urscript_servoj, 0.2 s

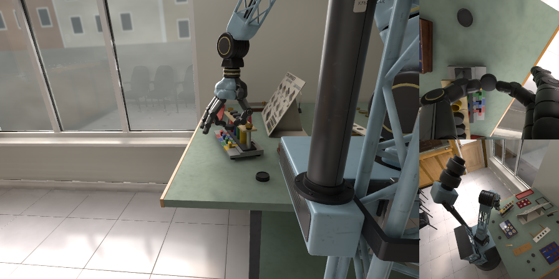R joints -30 21 16 123 -4 36 -60, 433 376 156, -2 6 -100, -30 95 6, 27, tips 0 -28 159, 30 96 176, 0 23 160, -30 96 176. Torso joints 530. Base. Camera -404 337 441, 92 13 -38, 12 -99 -5
servoj([-0.5232, 0.3583, 0.2741, 2.1486, -0.0669, 0.6206, -1.0471])
rq_move(209)
set_thumb([0.000, -0.028, 0.159])
set_index([0.030, 0.096, 0.176])
set_middle([0.000, 0.023, 0.160])
set_ring([-0.030, 0.096, 0.176])
set_torso([0.530])
set_base([0.000, 0.000, 0.0000])

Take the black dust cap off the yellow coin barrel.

servoj([-0.5849, 0.3983, 0.2787, 2.1965, -0.0765, 0.5211, -0.9735])
rq_move(234)
set_thumb([0.000, -0.019, 0.154])
set_middle([0.000, 0.011, 0.154])
